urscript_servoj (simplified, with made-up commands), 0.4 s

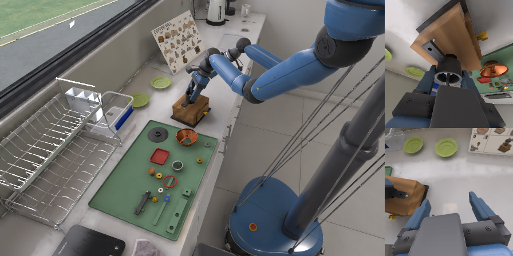R joints 6 8 95 19 -67 -29, 621 -206 1002, 61 24 -75, 36 -93 0, 94. L joints -30 32 62 -27 -89 -102, 617 21 985, 30 35 -89, -75 66 0, 60. Torso joints 822. Base. Camera 91 845 1737, 37 -59 -71, -84 -54 1
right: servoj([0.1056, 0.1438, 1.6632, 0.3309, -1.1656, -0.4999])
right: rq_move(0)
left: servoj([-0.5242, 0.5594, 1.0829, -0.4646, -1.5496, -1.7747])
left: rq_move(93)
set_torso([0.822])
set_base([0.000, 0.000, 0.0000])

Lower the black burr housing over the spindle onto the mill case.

right: servoj([0.1056, 0.1424, 1.6654, 0.3309, -1.1658, -0.4999])
left: servoj([-0.5257, 0.5592, 1.0777, -0.4662, -1.5441, -1.7703])
left: rq_move(120)
set_base([0.000, 0.000, 0.0001])
